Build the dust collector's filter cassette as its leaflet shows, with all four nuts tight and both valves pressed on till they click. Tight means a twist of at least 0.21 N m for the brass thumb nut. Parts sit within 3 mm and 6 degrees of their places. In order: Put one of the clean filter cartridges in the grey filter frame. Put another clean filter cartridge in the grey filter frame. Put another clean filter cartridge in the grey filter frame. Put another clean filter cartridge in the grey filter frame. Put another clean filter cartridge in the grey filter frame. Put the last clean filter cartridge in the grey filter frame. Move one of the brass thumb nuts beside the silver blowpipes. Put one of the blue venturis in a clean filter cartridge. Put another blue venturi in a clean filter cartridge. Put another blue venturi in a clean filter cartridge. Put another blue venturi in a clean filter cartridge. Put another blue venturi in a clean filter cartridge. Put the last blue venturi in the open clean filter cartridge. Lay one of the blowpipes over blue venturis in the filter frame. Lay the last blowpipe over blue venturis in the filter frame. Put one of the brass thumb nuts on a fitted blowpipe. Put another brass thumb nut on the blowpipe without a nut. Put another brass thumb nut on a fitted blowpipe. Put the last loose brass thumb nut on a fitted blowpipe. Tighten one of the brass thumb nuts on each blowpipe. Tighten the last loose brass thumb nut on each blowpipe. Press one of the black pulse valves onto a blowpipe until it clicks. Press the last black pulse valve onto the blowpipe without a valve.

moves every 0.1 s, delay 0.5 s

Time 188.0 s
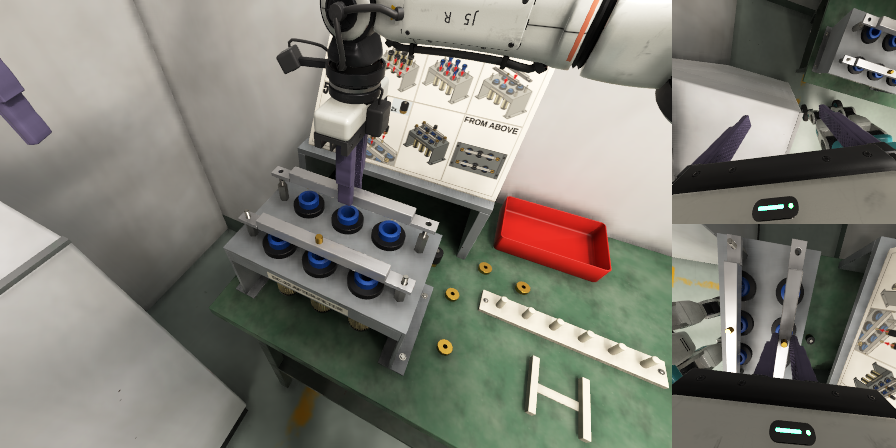C549 R506592342500600500546500589022e566521297 L407547317500600500600500495128e379495249 E503549

R500505500
R500505500
R500505500
R500503500
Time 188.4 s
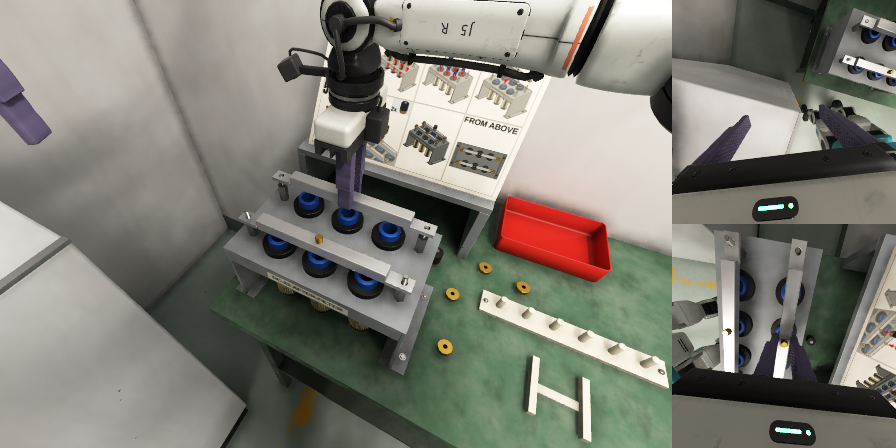C549 R506595342500600500546500589022e566522297 L407547317500600500600500495128e379495249 E503549

hold
hold
R500501500500500500515
R500501500500500500513
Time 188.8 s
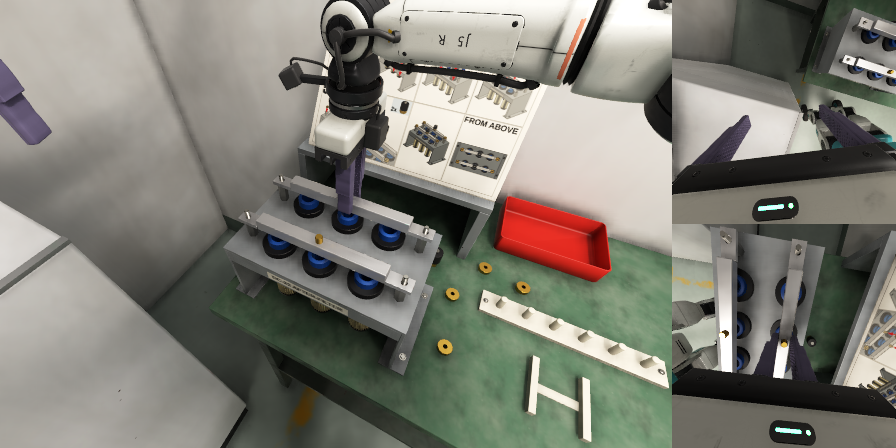C549 R506597342500600500546500589022e566523298 L407547317500600500600500495128e379495249 E503549

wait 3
R500500500
R500494500
R500481500
R503472500
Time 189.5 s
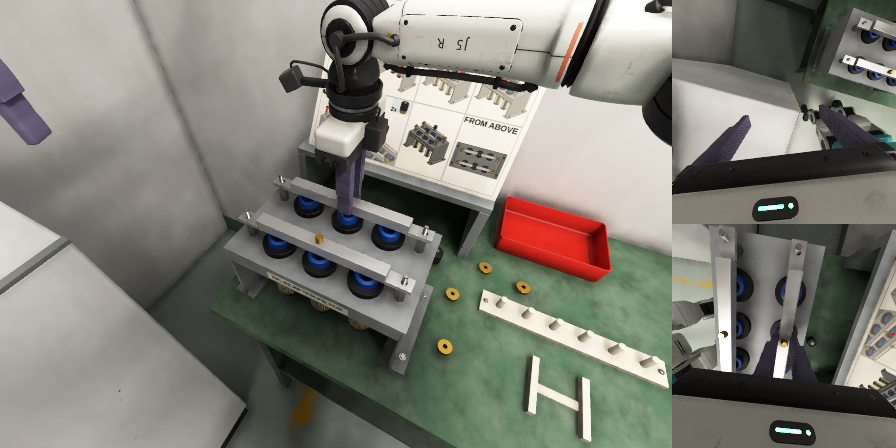C549 R506598342500600500546500589027e566523298 L407547317500600500600500495128e379495250 E503549

R509473500500501501500
R520480500501501502500
R536487500501500503500e537490491
R547492500502500504513
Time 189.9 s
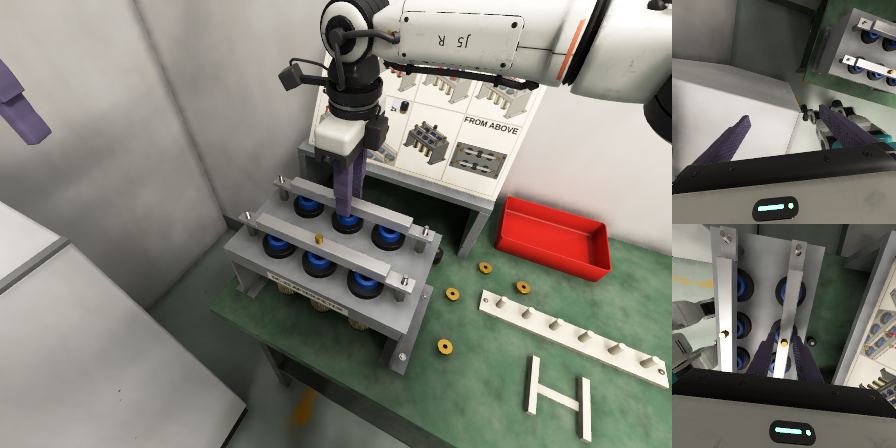C549 R506596342500600500546500589035e566523298 L407547317500600500600500495128e379495249 E503549

R551496500502500504500
R551498500501500503500
R551499501501500503500
R551500500501500503500
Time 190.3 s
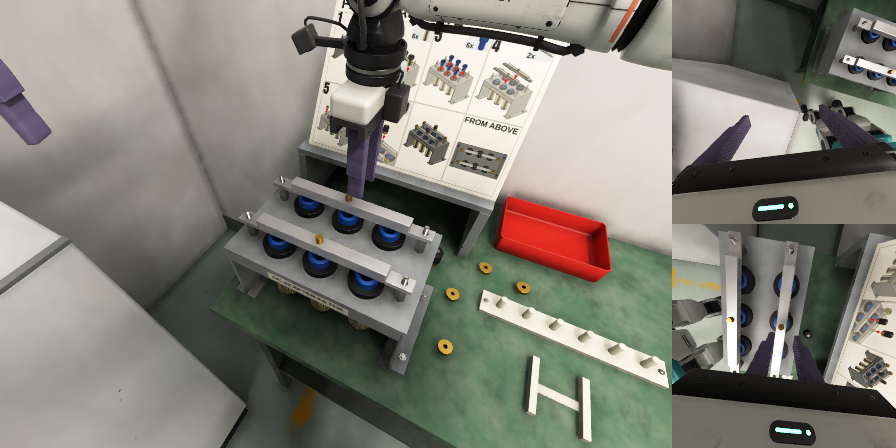C549 R512586342498600501546500589035e571518296 L407547317500600500600500495128e379495249 E503549

R551501500501500503500
R551502500502500504500
R551504500502500504500
R549508500501500503500e527509476
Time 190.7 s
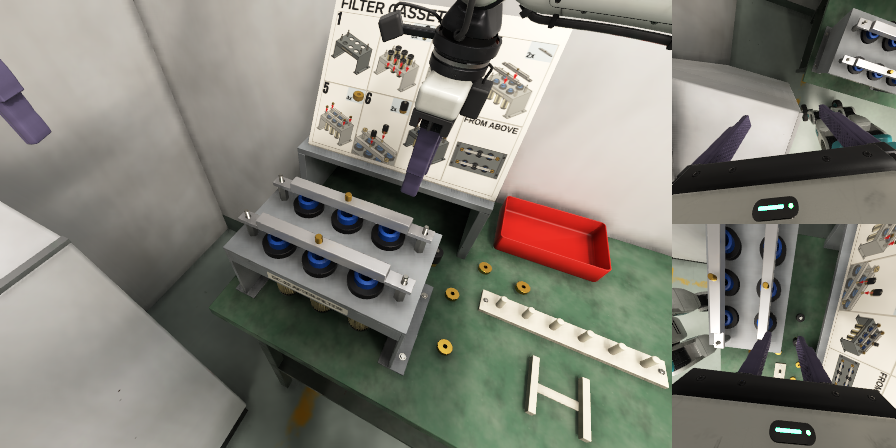C549 R534584342492600504546500589048e592517289 L407547317500600500600500495128e379495250 E503549

R545518501501500503500e522510479
R539529501502500503500
R532539500502500503500
R524544500502500503500
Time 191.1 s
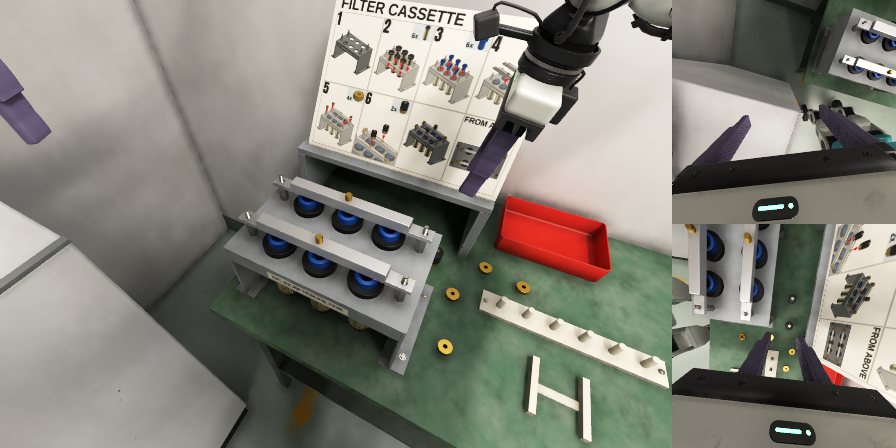C549 R557584342486599507546500589048e610521279 L407547317500600500600500495128e379495249 E503549

R517548501502500503500
R512550501502500504500
R508551501502500504500
R505550500502500503500
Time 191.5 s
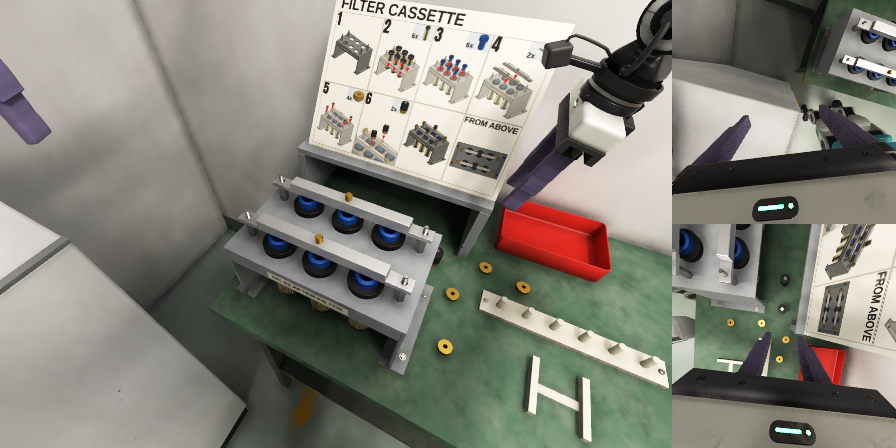C549 R575594342481598510546500589048e620526269 L407547317500600500600500495128e379495249 E503549

R503548500502501503500e498517501
R501542500502501503500
R500531501502500502500
R500520500
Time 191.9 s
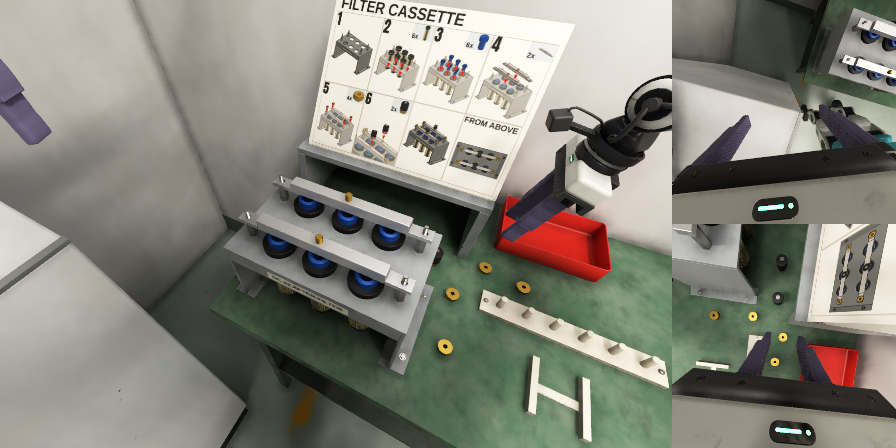C549 R582615342475596512546501589048e624536265 L407547317500600500600500495128e379495249 E503549

R500509500
hold
hold
hold
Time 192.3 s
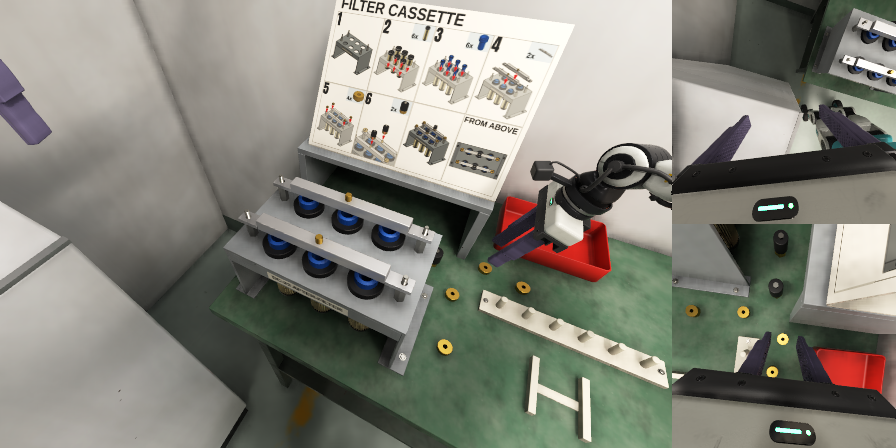C549 R583635342471595514546501589048e624544266 L407547317500600500600500495128e379495249 E503549

hold
R500499500
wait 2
R500509500
R501519499
R500522499
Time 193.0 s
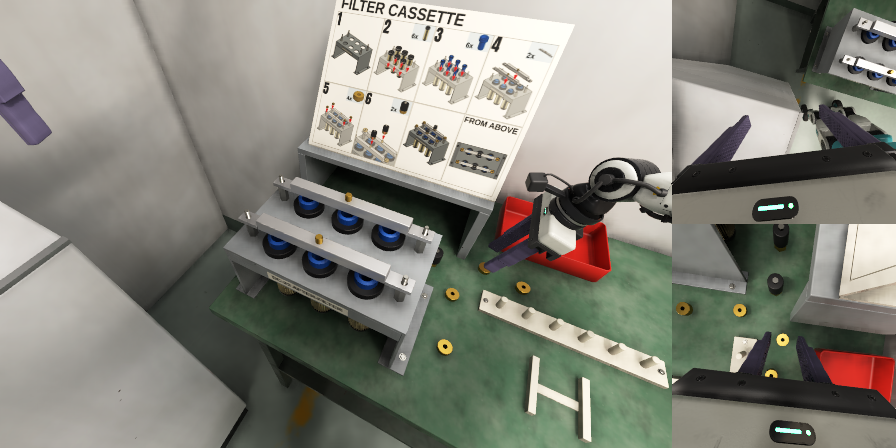C549 R583639343471595515546500589048e623547266 L407547317500600500600500495128e379495250 E503549

R500519500500500500460
R500513500500500500460
R500508500500500499460
hold
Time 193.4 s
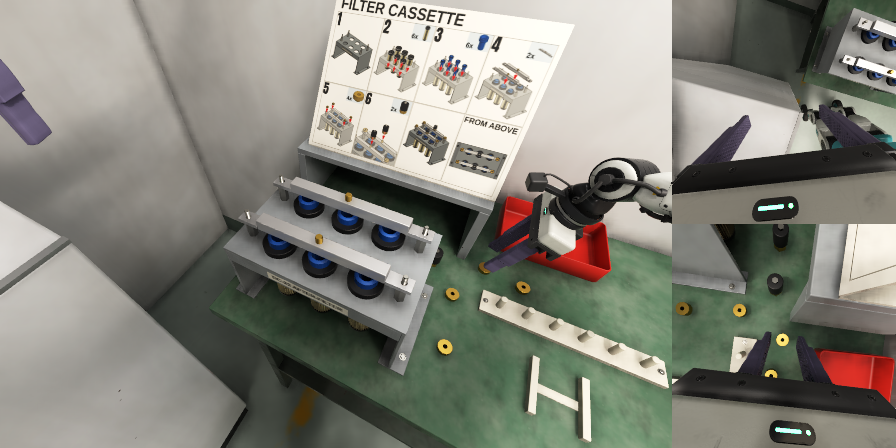C549 R583640343471594515546500589048e623547266 L407547317500600500600500495128e379495250 E503549

hold
R500500500500500500473
hold
hold
